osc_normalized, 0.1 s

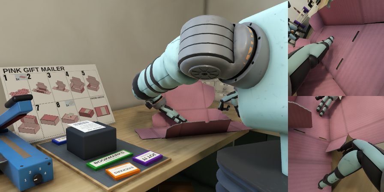R 559 -224 842, -4 -5 -100, 65 76 -6, 61, tips 13 -10 103, 13 90 104, 5 37 63. L 580 53 791, 1 -1 -100, 40 92 0, 25, tips 47 -87 63, 23 -121 81, 4 -129 86. Base. Camera -318 511 1118, 92 -34 -17, -34 -94 1

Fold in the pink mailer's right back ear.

[-0.020, 0.015, 0.011, 0.016, 0.002, 0.011, -0.49, 0.000, 0.000, 0.000, 0.000, 0.000, 0.000, 0.000, 0.000, 0.000, 0.000, 0.000, 0.000, 0.000, 0.000, 0.000, 0.74, 0.000, 0.000, 0.000, 0.000, 0.000, 0.000, 0.000, 0.000, 0.000, 0.000, 0.000, 0.000]
